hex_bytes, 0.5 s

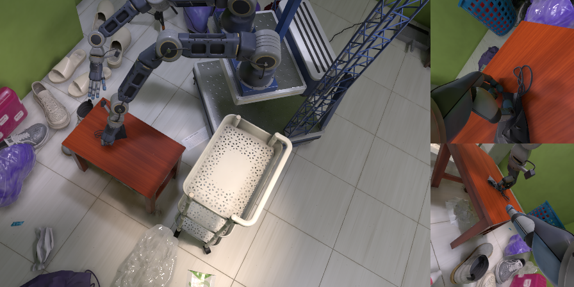R -307 1469 927, 1 99 -11, -8 -10 -99, 27, tips 47 87 62, 22 122 80, 4 131 84, -14 119 85. L -234 1493 666, 5 99 9, 45 -10 89, 12, tips 14 -22 91, 14 -57 91, 5 -37 62, -8 -34 56. Camera 1842, 14 90 41, 99 -16 0

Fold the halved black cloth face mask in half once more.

8007FF800800800800ABF800800800800800800800800800800800800808846806800800800EC380182080080E85C7F8800800800800800800
